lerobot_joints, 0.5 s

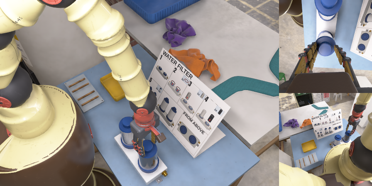R joints 25 13 37 116 -1 14 -135, 387 -167 206, 0 0 -100, 94 35 0, 57. Torso joints 413. Camera 250 -620 1134, 17 59 -79, 93 -35 -6
{"j1.pos": 25.0, "j2.pos": 12.9, "j3.pos": 36.9, "j4.pos": 115.8, "j5.pos": -0.9, "j6.pos": 14.1, "j7.pos": -134.6, "grip.pos": 44, "t1.pos": 413.4}

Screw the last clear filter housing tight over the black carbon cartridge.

{"j1.pos": 25.0, "j2.pos": 12.9, "j3.pos": 36.9, "j4.pos": 115.8, "j5.pos": -0.9, "j6.pos": 14.3, "j7.pos": -134.5, "grip.pos": 25, "t1.pos": 413.4}
